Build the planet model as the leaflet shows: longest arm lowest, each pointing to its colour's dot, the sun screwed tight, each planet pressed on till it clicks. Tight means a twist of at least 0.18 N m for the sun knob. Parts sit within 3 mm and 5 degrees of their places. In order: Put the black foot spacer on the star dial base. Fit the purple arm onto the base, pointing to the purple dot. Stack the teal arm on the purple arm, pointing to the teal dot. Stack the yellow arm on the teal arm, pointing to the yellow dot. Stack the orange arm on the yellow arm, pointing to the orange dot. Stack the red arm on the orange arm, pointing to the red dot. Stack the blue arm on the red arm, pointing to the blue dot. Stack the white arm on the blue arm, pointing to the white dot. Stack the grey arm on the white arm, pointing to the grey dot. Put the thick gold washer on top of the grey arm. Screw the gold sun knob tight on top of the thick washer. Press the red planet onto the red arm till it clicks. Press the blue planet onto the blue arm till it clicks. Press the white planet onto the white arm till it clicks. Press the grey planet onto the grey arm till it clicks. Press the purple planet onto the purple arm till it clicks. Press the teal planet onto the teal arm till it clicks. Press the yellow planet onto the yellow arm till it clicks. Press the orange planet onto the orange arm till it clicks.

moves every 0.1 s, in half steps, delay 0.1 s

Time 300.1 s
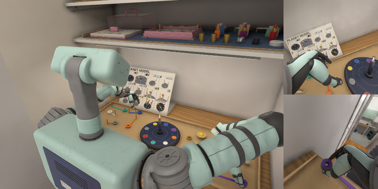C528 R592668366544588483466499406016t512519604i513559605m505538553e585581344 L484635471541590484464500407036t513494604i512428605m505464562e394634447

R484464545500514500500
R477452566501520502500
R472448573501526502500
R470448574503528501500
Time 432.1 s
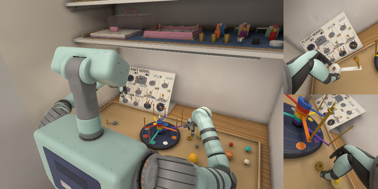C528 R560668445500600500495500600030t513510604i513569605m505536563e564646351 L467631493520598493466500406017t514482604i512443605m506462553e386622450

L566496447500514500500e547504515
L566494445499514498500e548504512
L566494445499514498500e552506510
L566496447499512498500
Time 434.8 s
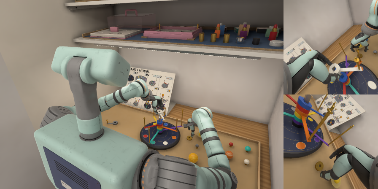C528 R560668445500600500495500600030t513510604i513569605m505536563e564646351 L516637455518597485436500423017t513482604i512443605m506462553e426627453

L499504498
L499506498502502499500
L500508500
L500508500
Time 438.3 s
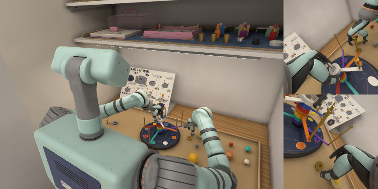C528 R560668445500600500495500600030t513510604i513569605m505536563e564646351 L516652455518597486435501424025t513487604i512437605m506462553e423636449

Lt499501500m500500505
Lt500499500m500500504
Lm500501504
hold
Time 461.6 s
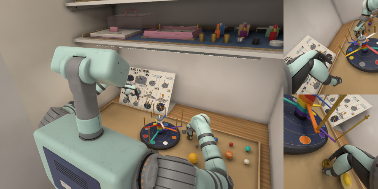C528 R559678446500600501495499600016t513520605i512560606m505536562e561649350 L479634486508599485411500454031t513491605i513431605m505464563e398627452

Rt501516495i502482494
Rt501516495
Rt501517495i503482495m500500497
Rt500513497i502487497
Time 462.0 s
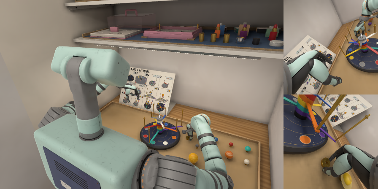C528 R559678446500600500495500600012t513522604i512557605m505536559e561649350 L479634486508599485411500454031t513491605i513431605m505464563e398627452

Rt500508498i501492498m500500497
Rt500507499i501492499m500500497
hold
Rm500500498
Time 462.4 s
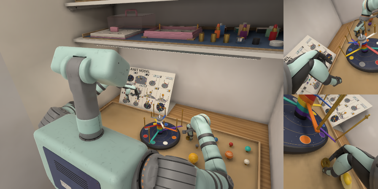C528 R559678445500600500495500600013t513521604i512557605m505536555e561649350 L479634486508599485411500454031t513491605i513431605m505464563e398627452

Rt501510498i501491498m500501498
Rt501512497i501490497
Rt501514497i502488497
Rt501510498i501492498
R499490498t501508498i501494498
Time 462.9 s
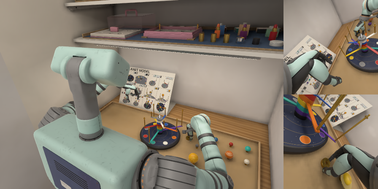C528 R559678446500600500495500600013t513521605i512557605m505537553e561649350 L479634486508599485411500454031t513491605i513431605m505464563e398627452

R499478498
R499454498t501507498
R498432497i501493499m500500501
R498420497
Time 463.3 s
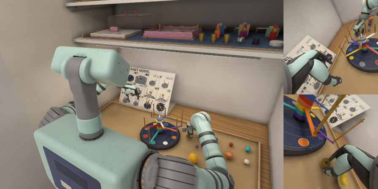C528 R559673446500600500495500600013t513521604i512558605m505537553e562648351 L479634486508599485411500454031t513491605i513431605m505464563e398627452

R498418497500502500500t500508499i501492499
R500420496
R497420495500502500500t500506499
R487422498500504500500i501493498
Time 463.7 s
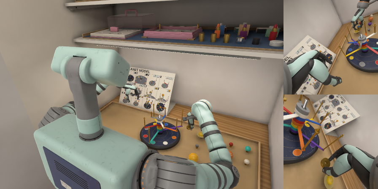C528 R559656445500600500496500600013t513521605i512558606m505537554e567641354 L479634486508599485411500454031t513491605i513431605m505464563e398627452

R475424500500506500500
R462430501500506500500
R452438504500506500500t500508498i501493499e493472536
R442454507500508500500t501510497i502491498e485480538
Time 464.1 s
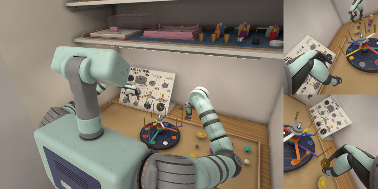C528 R553640445500600501500499600014t513521605i512557605m505537554e569632359 L479634486508599485411500454031t513491605i513431605m505464563e398627452

R432470510500508500500t500507498i501494499e478484538
R426484511500508500500t500507498i501492498
R424496512501510502500t500509498i501490498
R425502514501508502500t501510498i502489498m500500499
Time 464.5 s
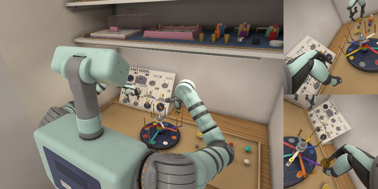C528 R539634448501600501506499600013t513521604i513558605m505537554e565629368 L479634486508599485411500454031t513491605i513431605m505464563e398627452

R426502516500506500500t501512497i502488497
R435506516500506500500t502513497i502487497
R448512513t501509498i501492497
R465514508t499492502i498507502m500500502
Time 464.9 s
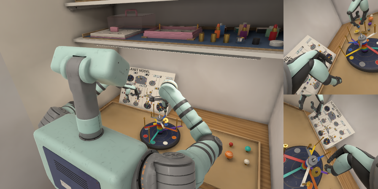C528 R523635452500600500512500599000t514531602i514547603m505537553e557628375 L479634486508599485411500454031t513491605i513431605m505464563e398627452

R517490490t499495503i499504503m500499509
Rt499497503
Ri500498501
Rt500504500i501495500
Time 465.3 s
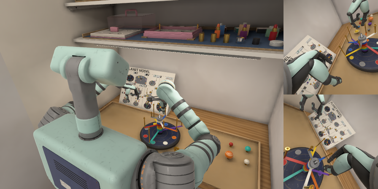C528 R523635452500600501512499599002t513528604i513550605m506536560e557628375 L479634486508599485411500454031t513491605i513431605m505464563e398627452

Rt500506500i501495500
Ri501495500
Rt500505500i500495500
Rt500503499
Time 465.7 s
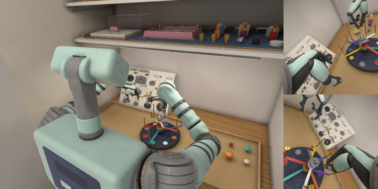C528 R523635452500600501512499599000t513533605i514545606m505536562e557628375 L479634486508599485411500454031t513491605i513431605m505464563e398627452

Rt500508497i501490497m500500499
Rt501514495i502486495m500500497
R502496495t502515494i503486494
R507496487499502498500t501509497i501494497m500500499
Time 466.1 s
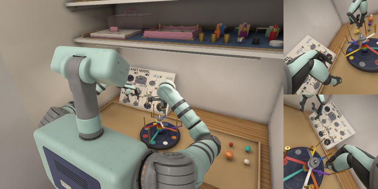C528 R523635452500600501512499599000t512534605i514542605m505536561e557628375 L479634486508599485411500454031t513491605i513431605m505464563e398627452

R514494476500506496500t501495499i499507500m500500502
R527492455499514494500t500486500i498518501m500500503
R539490435497520490500t501486500i499515500
R544492427496522489500
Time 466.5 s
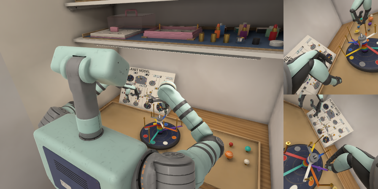C528 R526635447503600500518499598000t513531604i513547605m505536561e560628373 L479634486508599485411500454031t513491605i513431605m505464563e398627452

R544494427495524487500t500495500
R538496433495526487500
R532500439493528488500e547442474
R527508446493528488500e543426478
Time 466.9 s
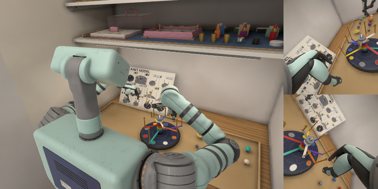C528 R535634432512599497535499594014t513521604i513558605m506536562e570623365 L479634486508599485411500454031t513491605i513431605m505464563e398627452

R526516451493528488500e534424483
R520524454492528491500e524432489
R518534458491528491500e514436497
R516542463491528491500e503438505
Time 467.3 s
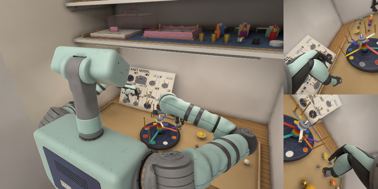C528 R541638421519598489554499584014t513520604i513558605m506536562e578608360 L479634486508599485411500454031t513491605i513431605m505464563e398627452

R512550468491528491500e494456515
R507560476491526491500e484474525
R502570483491522491500e479496532
R500564488492516493500e481518527
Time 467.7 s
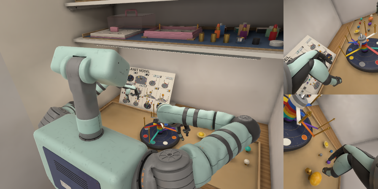C528 R544650414523595478571499571014t513520604i513558605m506536562e577597363 L479634486508599485411500454031t513491605i513431605m505464563e398627452

R498556492495510496500e484522520
R499536494496506497500e488510516
R499520494499504498500e491502509
R498508497e496502505
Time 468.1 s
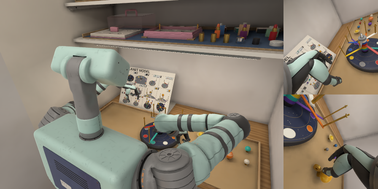C528 R544663412524593471577499564014t513520604i513558605m506536562e574600368 L479634486508599485411500454031t513491605i513431605m505464563e398627452

hold
hold
R501496497
hold
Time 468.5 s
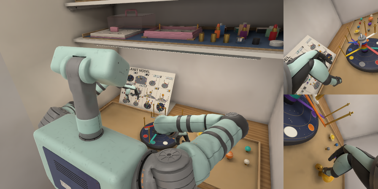C528 R544664412525593471577499563014t513520604i513558605m506536562e573599369 L479634486508599485411500454031t513491605i513431605m505464563e398627452

hold
R501500497
R503504496
R503506494
R503506494
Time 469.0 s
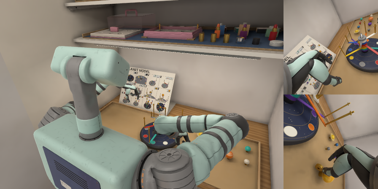C528 R544665412525593471577499564014t513520604i513558605m506536562e573600369 L479634486508599485411500454031t513491605i513431605m505464563e398627452

R503508496
R503508496
R502508495
R503508494
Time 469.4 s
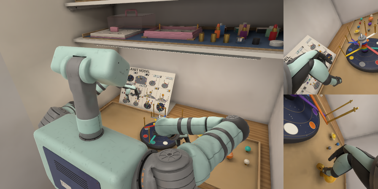C528 R545667411525593471577499564014t513520604i513558605m506536562e574602368 L479634486508599485411500454031t513491605i513431605m505464563e398627452

R503508494
R504506495
R503506496500498500500
R503508496
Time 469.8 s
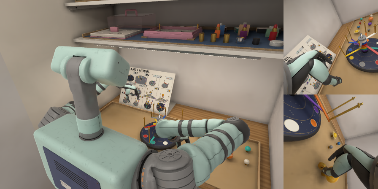C528 R546670411524593472577499563014t513520604i513558605m506536562e574604367 L479634486508599485411500454031t513491605i513431605m505464563e398627452

R503508494
R503508494
R503508496
R503508496501500502500
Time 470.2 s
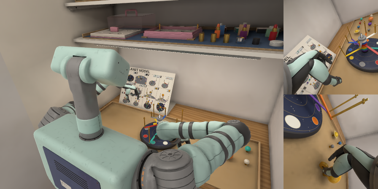C528 R546672410525593471577499564014t513520604i513558605m506536562e575606366 L479634486508599485411500454031t513491605i513431605m505464563e398627452

R503506494
R503506494
hold
hold
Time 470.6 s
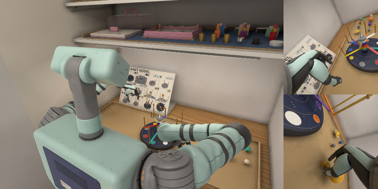C528 R547674410524593472577500564014t513520604i513558605m506536562e575607365 L479634486508599485411500454031t513491605i513431605m505464563e398627452

R499498498
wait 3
R498496497t500505500i500496500
R497496495
Ri500496500
Rt500504500i500496500
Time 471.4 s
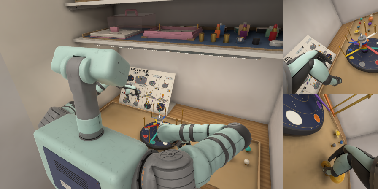C528 R547674409524593472577500564010t513523604i513556605m506536562e575607365 L479634486508599485411500454031t513491605i513431605m505464563e398627452

Rt500504500i500496500
Ri500496500
Rt500504500i500495500
Rt500504500i500495500
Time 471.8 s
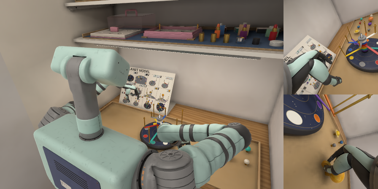C528 R547674409524593472577500564003t513528604i513551605m506536562e575607365 L479634486508599485411500454031t513491605i513431605m505464563e398627452

Rt500504500i501495500
Rt500502500i501495500
Rt500503499i500496499
Rt501508497i501492497m500500498
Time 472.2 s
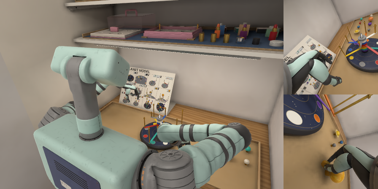C528 R547674409524593472577500564000t513530605i514548606m506536562e575607365 L479634486508599485411500454031t513491605i513431605m505464563e398627452

Rt501512495i502488494m500500497
Ri502489495
Rt501513496i502488496m500500497
R500498496m500500497
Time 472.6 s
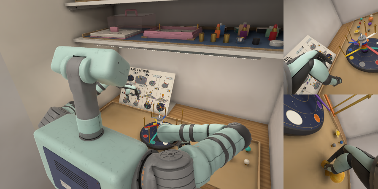C528 R547674409524593472577500564000t513531604i514546605m506537560e575607365 L479634486508599485411500454031t513491605i513431605m505464563e398627452

hold
hold
Ri502487495m500500497
hold
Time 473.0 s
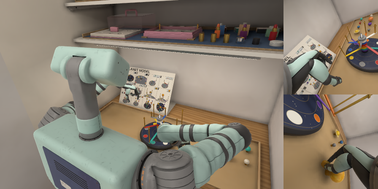C528 R547674409524593472577500564000t512532604i513547606m506537557e575607365 L479634486508599485411500454031t513491605i513431605m505464563e398627452

R498496501
R496488505t502512496m500500498
R490482510500502504500
R480482518501504513500
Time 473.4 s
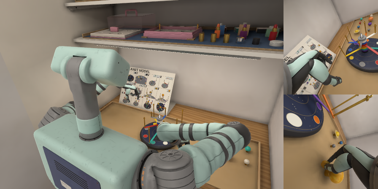C528 R546673410523593472577500564000t513531604i513547606m506537554e575607366 L479634486508599485411500454031t513491605i513431605m505464563e398627452

R481486520501504522500m500501499
R489492513501506527500e512520480
R495496507500506530500
R497498504500506532500
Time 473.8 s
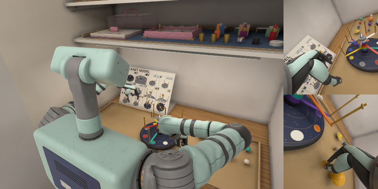C528 R542671414506596471578513561000t513531604i513547606m506538553e575608365 L479634486508599485411500454031t513491605i513431605m505464563e398627452

R497498504500506532500
R496496505499504531500
R495498503499502531500
R496502505497502531500
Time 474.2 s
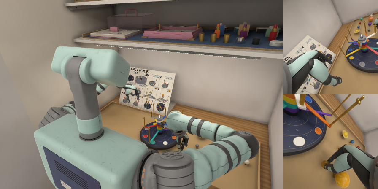C528 R541671416482594470575533558000t513531604i513547606m506538553e578611359 L479634486508599485411500454031t513491605i513431605m505464563e398627452

R496506505495502528500
R495508503495502524500
R496508500496502518500
R497506499498500513500
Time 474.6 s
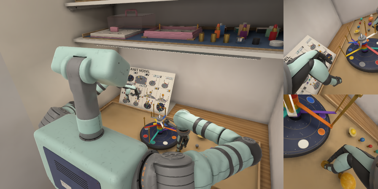C528 R539673417463587467567550555000t513531604i513547606m506538553e579615355 L479634486508599485411500454031t513491605i513431605m505464563e398627452

hold
R499498498
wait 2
R501498497
R501502497
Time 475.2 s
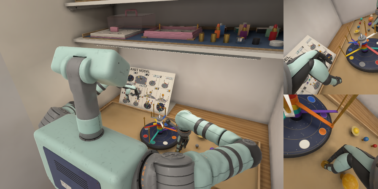C528 R539674417460585466565553555000t513531604i513547606m506538553e579616355 L479634486508599485411500454031t513491605i513431605m505464563e398627452

R501506497
R499504498
hold
hold
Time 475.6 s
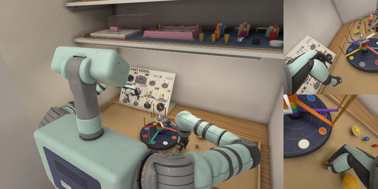C528 R539675417460585466565552555000t513531604i513547606m506538553e579617354 L479634486508599485411500454031t513491605i513431605m505464563e398627452

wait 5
Rt502509497i502491496
Rt501503499i501497499
Rt500499500i500501500
Rt500499500i500501500
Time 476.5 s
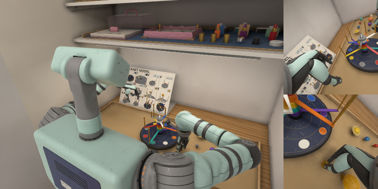C528 R539675417460585466565552555000t513531604i514547606m506538553e579617354 L479634486508599485411500454031t513491605i513431605m505464563e398627452

Rt500498500i499502500
Rt500498500i499502500
Rt500494500i499506500m500500501
Rt500489500i499511500m500500503
